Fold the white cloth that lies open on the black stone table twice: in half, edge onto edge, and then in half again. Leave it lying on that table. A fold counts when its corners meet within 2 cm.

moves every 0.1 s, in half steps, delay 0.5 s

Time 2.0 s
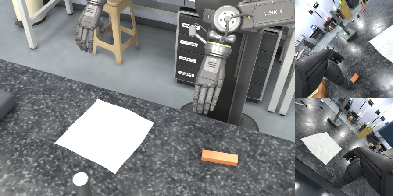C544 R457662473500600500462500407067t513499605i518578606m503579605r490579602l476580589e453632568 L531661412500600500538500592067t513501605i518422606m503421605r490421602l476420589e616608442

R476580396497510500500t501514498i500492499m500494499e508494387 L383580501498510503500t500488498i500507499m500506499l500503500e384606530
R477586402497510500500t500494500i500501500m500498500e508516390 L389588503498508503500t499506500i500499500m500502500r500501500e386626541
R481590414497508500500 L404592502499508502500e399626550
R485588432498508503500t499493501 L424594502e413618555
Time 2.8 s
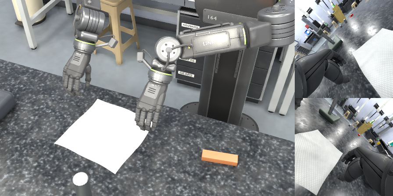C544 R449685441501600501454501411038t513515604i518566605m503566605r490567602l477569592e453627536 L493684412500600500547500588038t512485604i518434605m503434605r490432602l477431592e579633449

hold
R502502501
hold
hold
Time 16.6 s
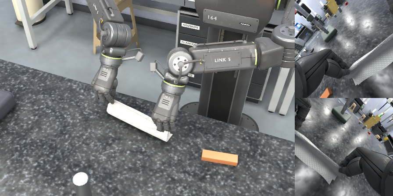C544 R471687439506599512454513412000t512533605i518541605m505542605r489538602l477539592e456625525 L509691417506599511546487588000t513468605i518458606m504459606r489462603l477460592e592639440

hold
hold
R502512501 L501508498
R500526497e503504485 L500520497
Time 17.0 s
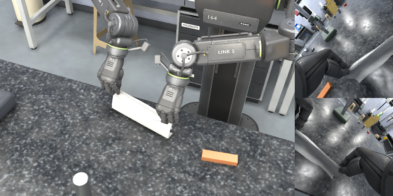C544 R475684446507599512453513413000t512533605i518541605m505542605r489538602l477539592e455624530 L512689421506599511547487587000t513468605i518458606m504459606r489462603l477460592e596632439

R496544492 L497534490
R491554486 L492542484
R485558479 L488544479
R482558477 L485542477
R482552474 L485538477
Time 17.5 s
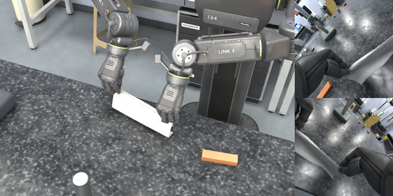C544 R475685446507599512453514413000t512533605i518541605m505542605r489538602l477539592e455624530 L512689421507599512547487587000t513468605i518458606m504459606r489462603l477460592e596633439

R483544475 L485532477
R487534481 L490524480
R491524486 L492516484
R494514491
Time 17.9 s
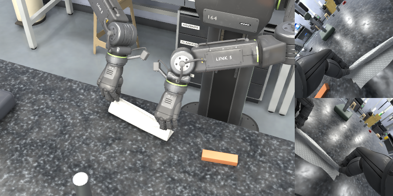C544 R474692444507599513453514413000t512533605i518541605m505542605r489538602l477539592e455626528 L510695419507599512547486587000t513468605i518457606m504459606r489462603l477460592e594636440

R498506496
hold
hold
hold
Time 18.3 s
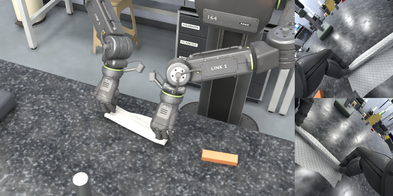C544 R470701439507599513453514413000t512533605i518541605m505542605r489538602l477539592e456630523 L507701415507599512547486587000t513468605i518457606m504459606r489462603l477460592e590641442

R499498494
R494498488 L503500500
R490498480 L501500498
R488498476e510498475 L499500494
R488498476 L497498490
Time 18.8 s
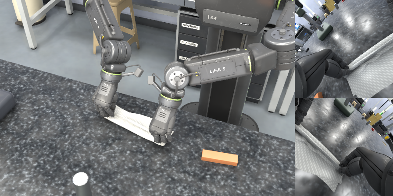C544 R470702438507599512453514413000t512533605i518541605m505542605r489538602l477539592e456631522 L507702414507599512547487587000t513468605i518457606m504459606r489462603l477460592e589642442

R489498477 L495498486
R491498481 L495498484
R495498486 L494498481
L495498484
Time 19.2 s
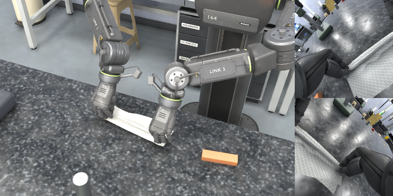C544 R468702436507599512453514413000t512533605i518541605m505542605r489538602l477539592e457631520 L506702414507599512547487587000t513468605i518457606m504459606r489462603l477460592e589642442

L497498488e487518508
R503498500 L499498492
hold
hold
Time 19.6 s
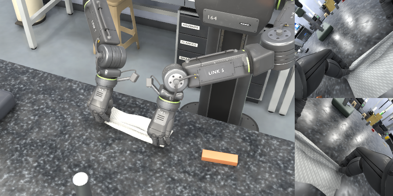C544 R466702432507599512453514413000t512533605i518541605m505542605r489538602l477539592e458631518 L505702411507599512547486587000t513468605i518457606m504459606r489462603l477460592e587643443

hold
hold
R502486501502502501500 L503490502
R502474501 L502478501502500501500
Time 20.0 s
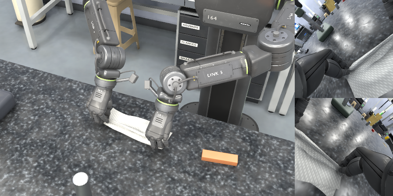C544 R466702431507599512453514413000t512533605i518541605m505542605r489538602l477539592e458631517 L504702409507599512547487587000t513468605i518457606m504459606r489462603l477460592e586645444

R503456502503500500500 L504464501503500500500
R505442504504500498500 L505452504504500498500
R509432509504500498500 L510446510505502496500
R513432517504500498500e502468511 L514446518
R520438527504500498500 L521454525507500497500
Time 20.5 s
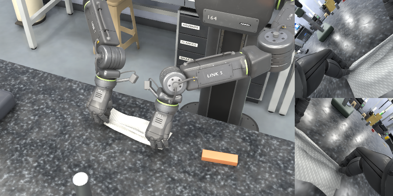C544 R466702431507599513452514413000t512533605i518541605m505542605r489538602l477539592e458630517 L504702409507599512547487587000t513468605i518457606m504459606r489462603l477460592e586644444

R526448536507500497500 L525460533
R529460541 L527472537506500499500e527472487
R529474541 L526482536504502498500e524468490
R526484536504500498500 L522490531504502498500e519470494
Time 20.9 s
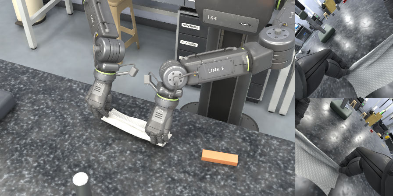C544 R467693432508599514452516414000t512533605i518541605m505542605r489538602l477539592e458627519 L504695410508599514547484587000t513468605i518457606m504459606r489462603l477460592e587641443

R520492530 L520496524504500498500
L514498515
R507498510
hold
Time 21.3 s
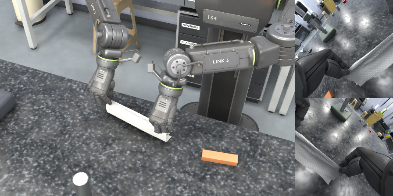C544 R470685437509598517453519414000t512533605i518541605m505542605r489538602l477539592e457623523 L508689415509598516547482586000t513468605i518457606m504459606r489462603l477460592e591636441

hold
R503498502
hold
hold
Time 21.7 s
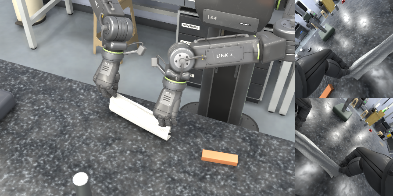C544 R473684442509598518453520414000t512533605i518541605m505542605r489538602l477539592e457622525 L510688418509598518547480586000t513468605i518457606m504459606r489462603l477460592e593634441

R503504502 L503500500
R503512502 L500504497500502500500
R502518501498502499500 L497510493
R500522497 L494514488497502500500
R494524488497502500500 L493518485
R490526480 L491520481497502500500
R486530472499502502500 L491526479
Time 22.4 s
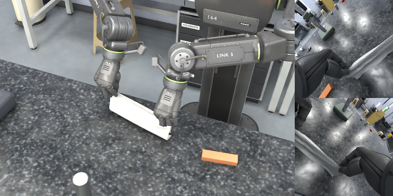C544 R473684442509598518453521414000t512533605i518541605m505542605r489538602l477539592e457622525 L510688418510598518547479586000t513468605i518457606m504459606r489462603l477460592e593634441

R485532469499502502500 L490528476499502502500
R485536469 L489530475
R484538471496502502500 L489532475498502503500
R486540472e506516482 L488532476e476540512
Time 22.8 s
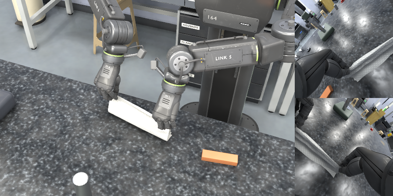C544 R473687441510598518452520415000t512533605i518541605m505542605r489538602l477539592e457624525 L509690416510598517548480586000t513468605i518457606m504459606r489462603l477460592e592635441

R486540475e510518470 L491532479e477540511
R488534479499502502500 L493528483497502500500
R493528483499502502500 L495522486497502500500
R495516489 L497514493
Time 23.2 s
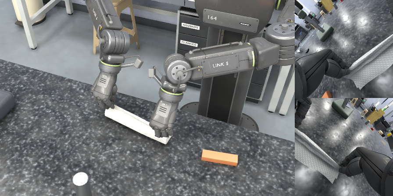C544 R470694436510598517451520415000t512533605i518541605m505542605r489538602l477539592e458627519 L507695412510598517549481585000t513468605i518457606m504459606r489462603l477460592e588640443

R498508496 L500506497
hold
hold
hold
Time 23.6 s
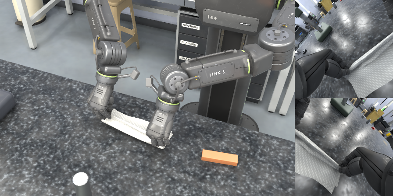C544 R467700432509598516450518415000t512533605i518541605m505542605r489538602l477539592e459630515 L505700408509598516550482585000t513468605i518457606m504459606r489462603l477460592e585645444

Rm499493496l500501500
Rt503517493i499493497m499499498r499506501l498506501
Rt501498498i500509500m499512500r499513502l497516502
R503496502t501483500i500518500m500521500r499525501l499525500
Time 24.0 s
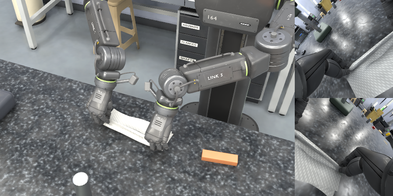C544 R467702431509598515450518415000t512533605i518541605m505542605r489538602l477539592e460630515 L504702408509598515550482585000t513468605i518457606m504459606r489462603l477460592e584646445

Rt501479500i500523500m500520500r500521500l501521499
Rt500481501i499519500m500514500r501513499l502513498
Rt500492500i499509500m500506500r501506499
Rl501502499
hold
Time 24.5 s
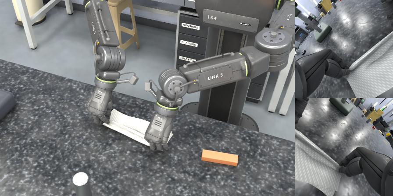C544 R467702431509598515450518415000t512533603i519545605m504548605r488546603l475549594e459630515 L504702408509598515550482585000t513468605i518457606m504459606r489462603l477460592e584646445

hold
hold
hold
R503496500
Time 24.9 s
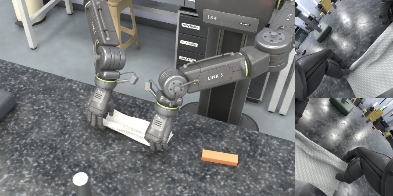C544 R467701431509598515450518415040t512513604i518566605m504565605r489564602l476566592e459630515 L504702408509598515550482585000t513468605i518457606m504459606r489462603l477460592e584646445

R503490500
R503482502499502502500
R505476506492508504500
R507470510486514509500
R514472515481514513500
R520474520479508515500
R525480520483504513500
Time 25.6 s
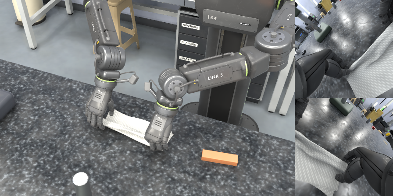C544 R467701430509598515450518415040t513513604i518565605m504565605r489565602l477567591e460630515 L504702408509598515550482585000t513468605i518457606m504459606r489462603l477460592e584646445

R521486518486500509500
R515492513491500506500
hold
hold
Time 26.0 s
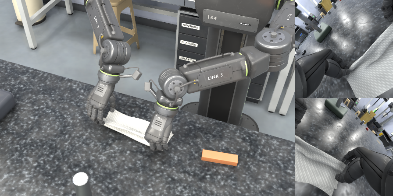C544 R468697432504600506443507418040t513513604i518565605m504565605r489565602l477567591e458628519 L504702408509598515550482585000t513468605i518458606m504459606r489462603l477460592e584646445

hold
hold
hold
hold
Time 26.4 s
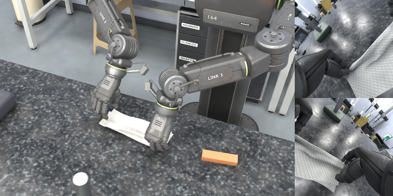C544 R470695434500600500443500418040t513513604i518565605m504565605r489565602l477567591e457628521 L504702408509598515550482585000t513468605i518458606m504459606r489462603l477460592e584646445

R503506502499500502500
R505522504495500504500
R505534504494500505500
R505540504494500505500
R505536504494500505500
R505530504495500504500
R503522502
R502516501
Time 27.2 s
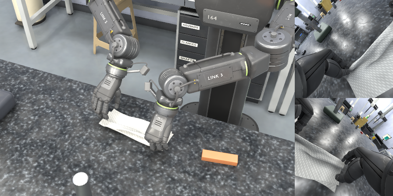C544 R471697434499600498443498418040t513513604i518565605m504565605r489565602l477567591e457629521 L504702408509598515550482585000t513468605i518458606m504459606r489462603l477460592e584646445

R502512501
R502508501499500502500
R502508501
hold
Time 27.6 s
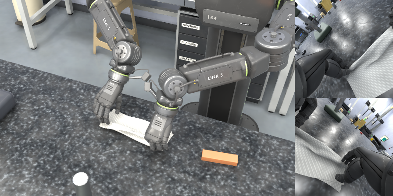C544 R471703434496600495443494418040t513513604i518565605m504565605r489565602l477567591e456632521 L504702408509598515550482585000t513468605i518458606m504459606r489462603l477460592e584646445

hold
hold
hold
Rt501501501
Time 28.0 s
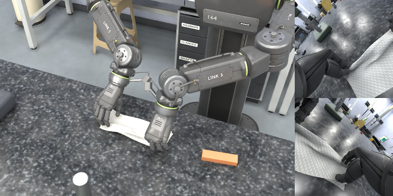C544 R471704434496600494443493418040t512513604i518565605m504565605r489565602l477567591e456633520 L504702408509598515550482585000t513468605i518458606m504459606r489462603l477460592e584646445

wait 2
R503506502500500500500t501495500i500505500m500506500r500506500l500506500
R504506505t501490500i500508500m500508500r500509500l500507501
R505506506t501488500
R506506509501500498500t501488500m500504500
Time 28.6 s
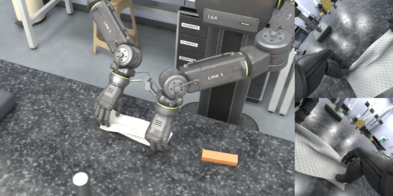C544 R471704434496600495443493418040t512513604i518565605m504565605r489565602l477567591e457633520 L504702408509598515550482585000t513468605i518458606m504459606r489462603l477460592e584646445

R507506510t501489500l500502500
R507506510t501491499
Rt501493499
R505506506500500500500t500497500r500498500l500499500
Rt500508501i500496500m500498500r500494500l500495500
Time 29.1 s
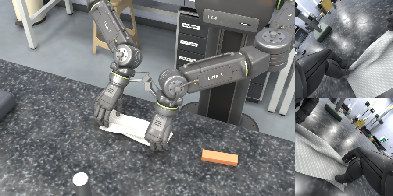C544 R471704435496600495443494418051t512509605i518573606m504572605r489574602l477574592e456633521 L504702408509598515550482585000t513468605i518458606m504459606r489462603l477460592e584646445

Rt500516500i500493500m500496500l500496500
Rt501520499i500491500m500495500l500499499
Rt501517499m500495500r500497500l499500498
Ri500494499m500494499r500493500l499496498
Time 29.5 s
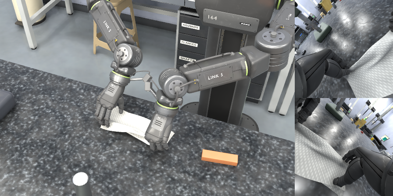C544 R472705436497600496443495418059t513502604i518573605m504573605r489574602l477574592e456633521 L504702408509598515550482585000t513468605i518458606m504459606r489462603l477460592e584646445

Rt500504499i500495499m500493499r500491500l499493498
Rt500501500m500494500r500492500l500493499
Rt500499500r500494500
Rr500496500l500497500
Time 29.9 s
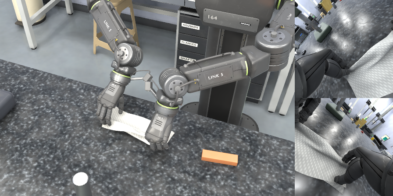C544 R472705436498600496443495418041t513514604i518566606m504569605r489568602l478567594e456633521 L504702408509598515550482585000t513468605i518458606m504459606r489462603l477460592e584646445

Rm500498500r500497500l500497500
Rt500498501
Rt500496501i500502501m500501500r500502500l500501501
Rt500491501i500507501m500507500r500510500l500509501
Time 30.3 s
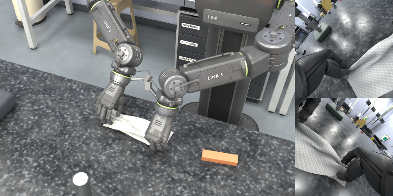C544 R472705436498600496443495418029t513520603i518560605m504562605r489559602l477560592e456633521 L504702408509598515550482585000t513468605i518458606m504459606r489462603l477460592e584646445

Rt500486501i500512501m500513501r500515500l500516500
Rt500485501i500512500m500512500l500516499
Rt500485501r500510500
Rt500486500
Rt500488499i500501500
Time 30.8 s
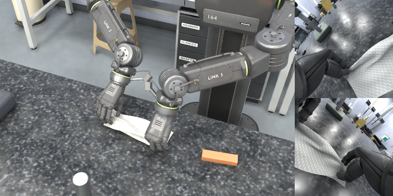C544 R472705436498600496443495418028t513520604i518561605m504560605r489556602l477558592e456633521 L504702408509598515550482585000t513468605i518458606m504459606r489462603l477460592e584646445

hold
R502504501t500494499
hold
R503502502t500506501i500498500m500499500r500495500l500494500
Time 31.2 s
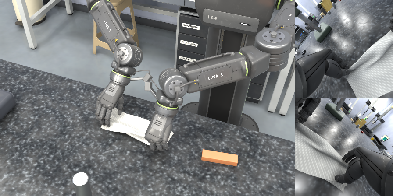C544 R472705436498600496443495418051t513510604i518573606m504573605r489571602l477575592e456633521 L504702408509598515550482585000t513468605i518458606m504459606r489462603l477460592e584646445

Rt501515501i500495500m500497500
Rt501522500i500491500m500495500l500496500
R502502501t501521499i500492500m500495500r500497500l500499500
Rt501513499i500494500m500495500r500495500l500496500
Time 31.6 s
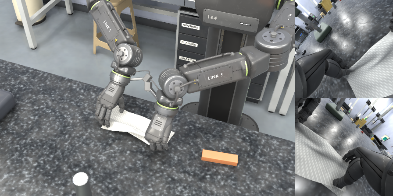C544 R472705436498600496443495418063t512499604i518574605m504574605r489574603l477576591e456633521 L504702408509598515550482585000t513468605i518458606m504459606r489462603l477460592e584646445

Ri500495499m500493499r500491500l500492500
Rt500501500m500494500r500491500l500491500
Rt500499500m500495500r500493500l500493500
Rt500498500i500499500r500495499
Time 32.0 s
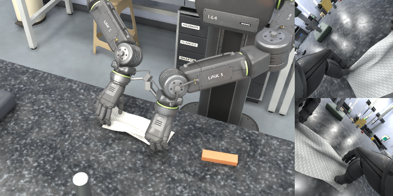C544 R472705436498600496443495418040t513516604i518567606m504570605r489569603l477571592e456633521 L504702408509598515550482585000t513468605i518458606m504459606r489462603l477460592e584646445

Rm500498500l500497500
Rt500497501
hold
R503500502502500501500t499496501i500501500m500501500r500501501l500501500
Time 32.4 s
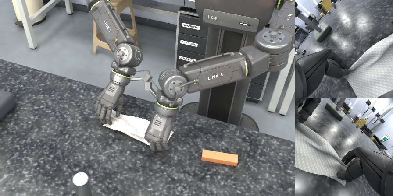C544 R472705436498600496443495418029t513521603i518562605m504563605r489560603l477561592e456633521 L504702408509598515550482585000t513468605i518458606m504459606r489462603l477460592e584646445

R506500505t499491501i500506501m500506501r500509501l501506501
R507500507503500500500t499485501i500512501m500512501r500516501l500516500
R509500509503500500500t500484500i500513500m500513500l500517499
R507502510503500500500t500485500r500512499l500512498
R510502510503500500500t500488500
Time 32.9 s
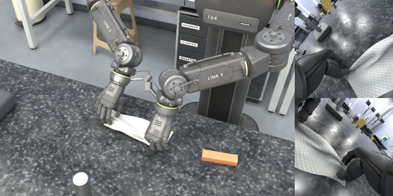C544 R472705436498600496443495418029t513520604i518561605m504561605r489557602l477558592e456633521 L504702408509598515550482585000t513468605i518458606m504459606r489462603l477460592e584646445

R510502510t500491499
R510500510501500498500
R507502510
R506502509501500498500
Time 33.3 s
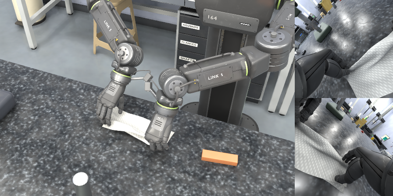C544 R472705437498600497443496418056t513506604i518575605m504575605r489573603l476577591e456633522 L504702408509598515550482585000t513468605i518458606m504459606r489462603l477460592e584646445

R505502506t500500501
hold
Rt500501500
Rt500501500i500498500r500498500l500501500
